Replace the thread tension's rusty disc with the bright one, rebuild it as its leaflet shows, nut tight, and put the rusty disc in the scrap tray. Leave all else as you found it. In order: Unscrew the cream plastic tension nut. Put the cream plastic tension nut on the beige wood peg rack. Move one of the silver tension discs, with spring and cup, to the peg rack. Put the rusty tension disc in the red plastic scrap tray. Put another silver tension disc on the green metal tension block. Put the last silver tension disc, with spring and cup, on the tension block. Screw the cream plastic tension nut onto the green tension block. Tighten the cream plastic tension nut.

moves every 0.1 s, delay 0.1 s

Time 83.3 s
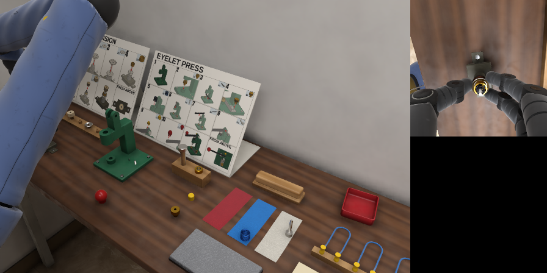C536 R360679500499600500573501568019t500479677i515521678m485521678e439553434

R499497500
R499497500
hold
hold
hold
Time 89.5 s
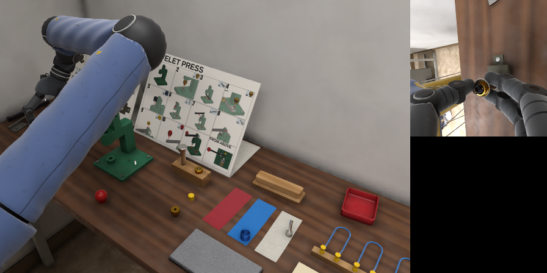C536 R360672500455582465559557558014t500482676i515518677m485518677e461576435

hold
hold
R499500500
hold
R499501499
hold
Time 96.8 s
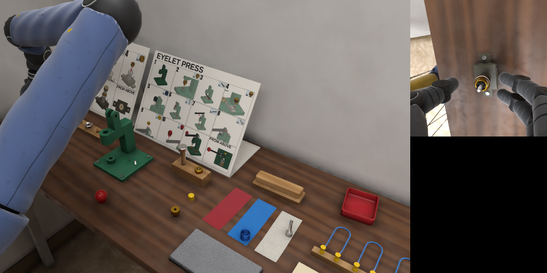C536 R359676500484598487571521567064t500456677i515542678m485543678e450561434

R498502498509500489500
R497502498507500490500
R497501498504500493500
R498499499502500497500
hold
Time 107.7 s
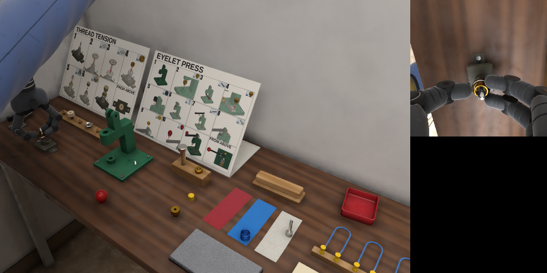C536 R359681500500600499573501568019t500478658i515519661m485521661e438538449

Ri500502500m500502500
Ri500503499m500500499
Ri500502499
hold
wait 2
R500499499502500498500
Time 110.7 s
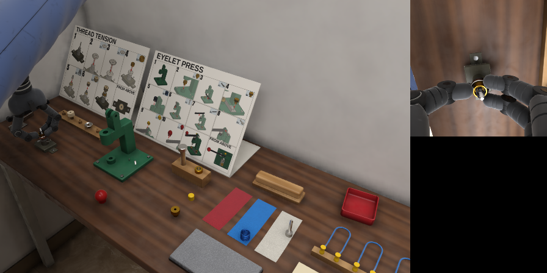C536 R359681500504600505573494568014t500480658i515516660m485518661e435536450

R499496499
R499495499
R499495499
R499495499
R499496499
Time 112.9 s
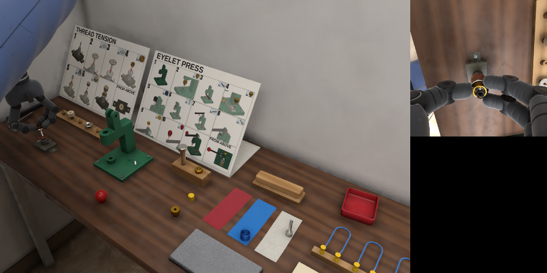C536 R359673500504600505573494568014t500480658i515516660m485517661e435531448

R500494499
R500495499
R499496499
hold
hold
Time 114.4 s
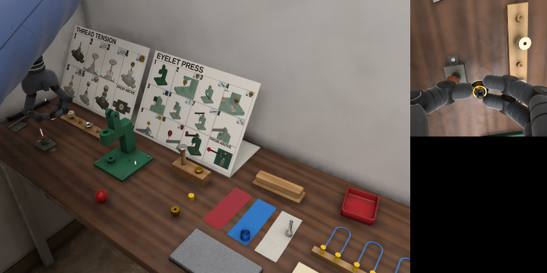C536 R368671513503600502574497567014t500480658i515515660m485517661e438531447

R513502520
R512505519500501500500
R511507519500502500500
R510507519499501501500
R510508518499501501500
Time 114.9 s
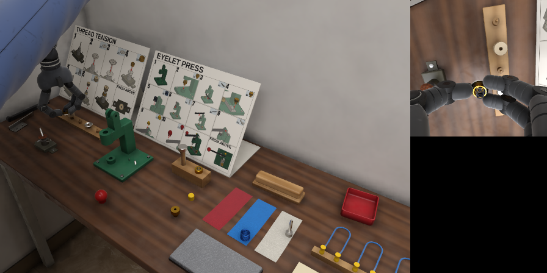C536 R375674524501600500576499565014t500480658i515515660m485517661e437536449

R511509517
R509511514500501501500
R508512511
R507513508500501500500
R504512506500501500500
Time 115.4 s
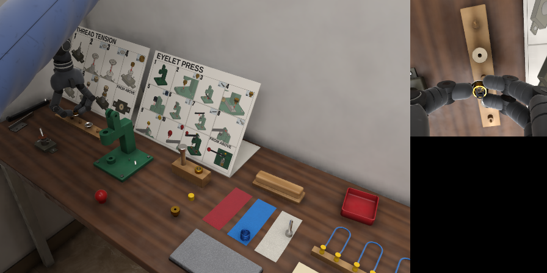C536 R380680532500600498577502564014t500480658i515515660m485517661e436542451

R501512504
R501510501500500500500
R501505500
hold
R499499499
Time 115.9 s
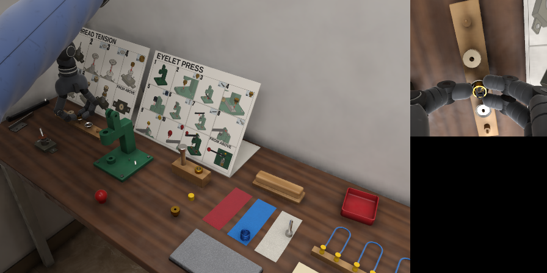C536 R381685533499600497577502564014t500480658i515515660m485517661e436546453

hold
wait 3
R498498499
R498499498
R498500498
R499501499
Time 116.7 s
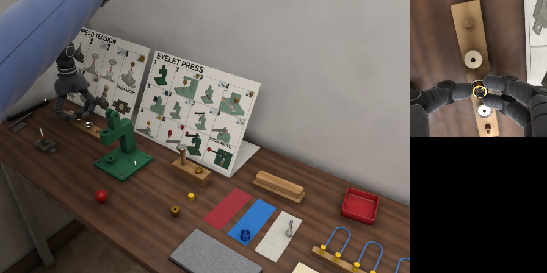C536 R381685533499600498577502564014t500480658i515515660m485517661e435546453

R499501500
R499501500
R499501499
R500502499
R500498499
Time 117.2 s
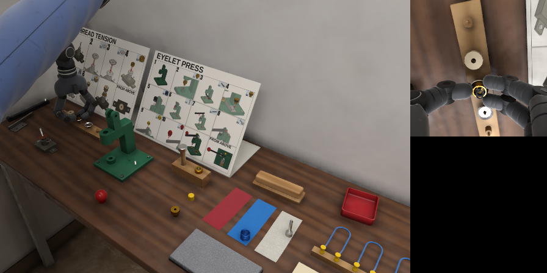C536 R380686533499600498577502563014t500480658i515515660m485517660e435547453

R499498499
hold
hold
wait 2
R500499499
R501499500
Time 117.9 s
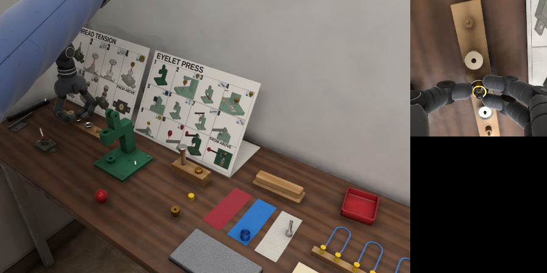C536 R380686533499600498577502564014t500480658i515515660m485517660e435547453

hold
R500500499
hold
R499501499
R499501499
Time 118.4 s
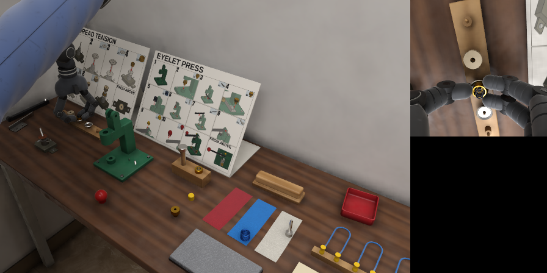C536 R381686533499600498577502564014t500480658i515515660m485517660e435547453

R499499499
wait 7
R499499499
R499500499
R499501499
hold
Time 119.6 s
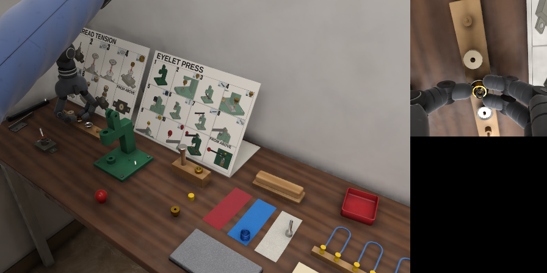C536 R381687533499600498577502564014t500480658i515515660m485517660e435547453

R499501498
hold
hold
hold
Ri500499500m500498499
Rt500501500i500499500m500499500
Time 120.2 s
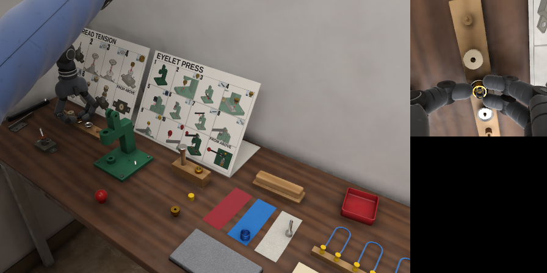C536 R381688533499600498577502564014t500480658i515515660m485517660e436548453

Rt500499500i500501500m500501500
Rt500497500i500503500m500503500
Rt500495500i500504500m500504500
Rt500493500i500509500m500507500
Rt500495500
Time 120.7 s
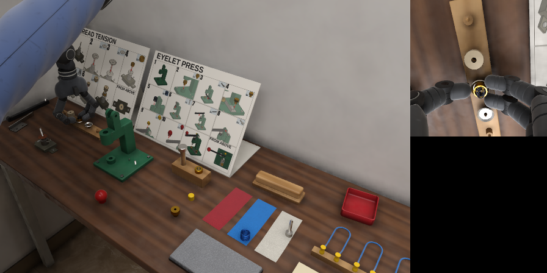C536 R380688533499600498577502564020t500477658i515519660m485520661e436548453

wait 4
Rt500501500m500500499
hold
hold
R500498500
R500496500
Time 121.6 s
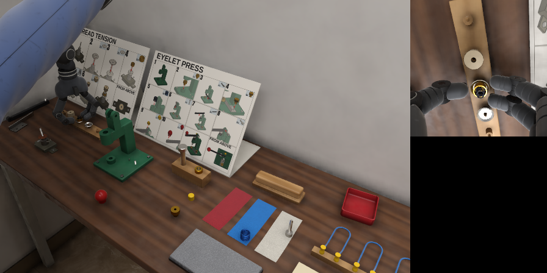C536 R381688533499600498577502564029t500473658i515525660m485525660e436548453

R499493500
R499490499
R500487499
R500483500
R499483500499500501500
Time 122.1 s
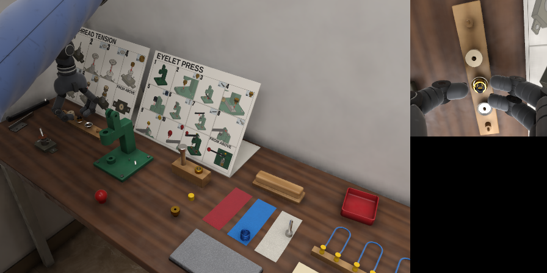C536 R381683533499600498577502564029t500473658i515525660m485525660e436545453

R499489500
R499496499500500500500
hold
hold
R499491498500499500500
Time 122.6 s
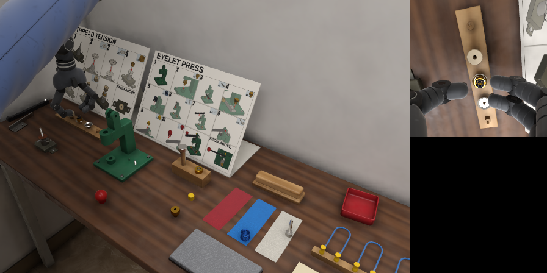C536 R380680533499600497577503564029t500473658i515525660m485525660e436543452

R498483495500497500500
R495480490500495500500
R491480484500495500500
R487483479500494500500
R484485476501494500500
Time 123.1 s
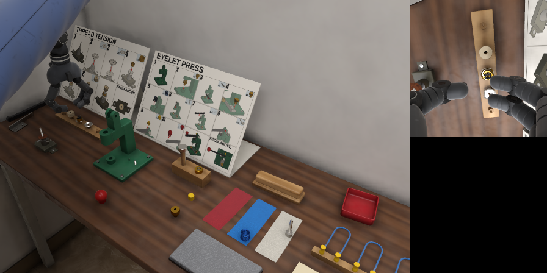C536 R378672528499600498573502569029t500473658i515525660m485525660e436536449

R482489473501493500500
R482492471500493500500
R482496470500493500500
R482500469500493500500
R483505471500493500500
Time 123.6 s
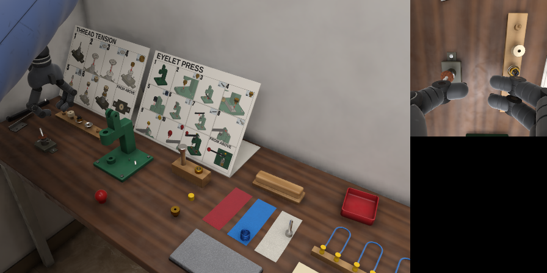C536 R369668514500600499563501578029t500473658i515525660m485525660e438529446

R483510475499493500500
R484514478499494500500
R487516482500494500500
R491516487500495500500
R494515491500496500500
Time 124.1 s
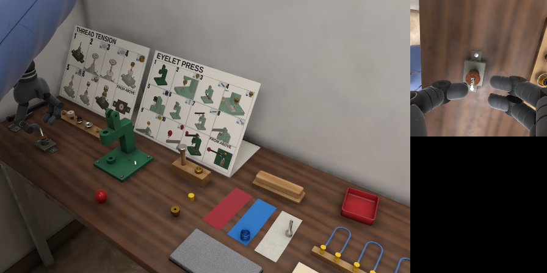C536 R361675502500600500553500585029t500473658i515525660m485525660e437530447

R496509495
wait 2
R500499500
hold
R500501499
R499502499
R499503499
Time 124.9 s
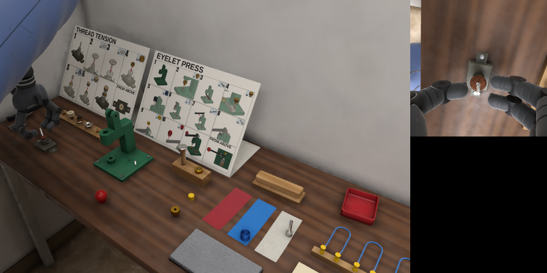C536 R360678501500600499551501586029t500473658i515525660m485525660e436533448

R498504499
R498504499
R498504498
R499504498
R500504499
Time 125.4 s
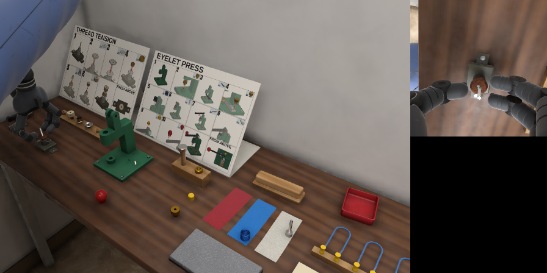C536 R359681500500600499551501586029t500473658i515525660m485525660e435534449

R500502499
hold
hold
R499499500i500499500
Rt500505500i500495500m500495500
hold
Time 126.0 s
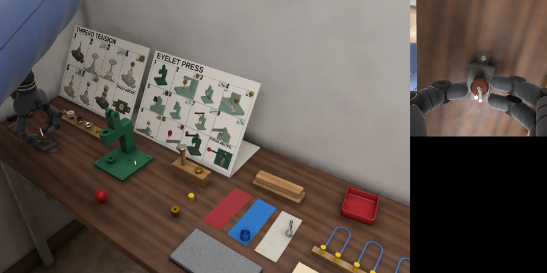C536 R360682500500600499551501586029t500474658i515525660m485525660e435535449

Ri500495500
Rt500503500i500495500m500495500
Ri500495500m500495500
Rt500498500i500495500m500500501
Rt500499499i500499499m500499499
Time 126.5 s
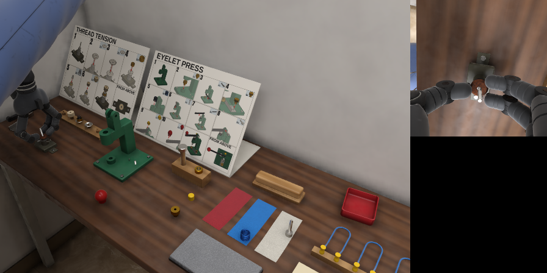C536 R360682500500600499551501586017t500479659i515517660m485518660e435535449

Rt500501499i500498499m500499499
Rt500504500i500496500m500495500
Rt500505500
Rt500505500i500495500m500496500
Rt500500501i500494499m500494499
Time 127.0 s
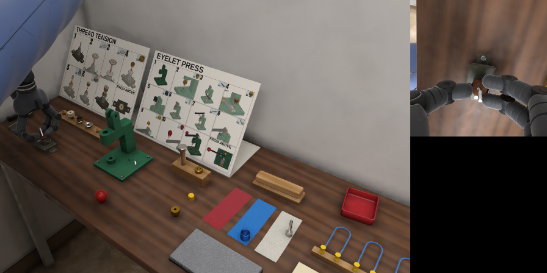C536 R359682500500600499551501586013t500480659i515514661m485516661e435535449

Rt500499500m500494499
Ri500493499m500494499
R499499499m500493499
R499499499m500493499
Rt500502500i500497498m500496499
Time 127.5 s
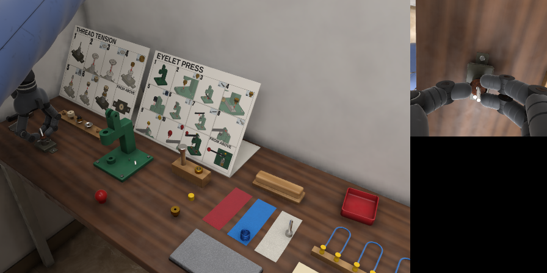C536 R360682501500600499551500586011t500478659i515511662m485513662e435535449

Rt500504498i500496497m500497497
hold
Ri500497497m500498497
Rt500501499i500502498m500501498
Rt500498500i500508498m500506498
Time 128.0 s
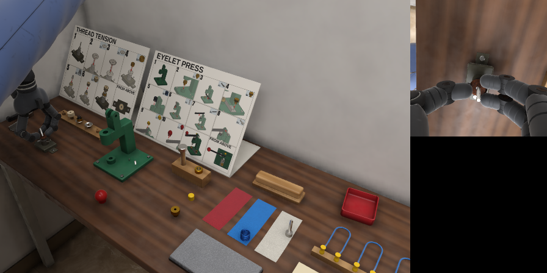C536 R360682501500600499551501586011t500480658i515512662m485514661e435535449

Rt500497501i500510499m500508499
Ri500510499m500508500
Ri500505500m500504501
Rm500501500
hold
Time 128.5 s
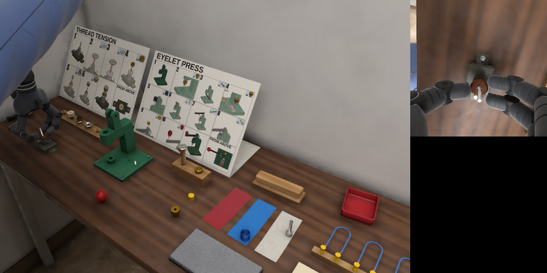C536 R360682500500600499551501586023t500477659i515522660m485522660e435535449

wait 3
R500501498
R500502498
hold
hold
R499499499
hold
hold
Rt500504500i500497500m500497500
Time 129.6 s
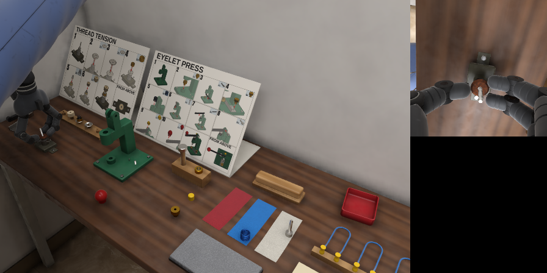C536 R360683500500600499551501586023t500477659i515522660m485522660e436536449

Rt500506500i500495500m500495500
Rm500495500
Rt500504500i500495500m500495500
Rt500498500i500495500m500495500
Ri500499500m500495500
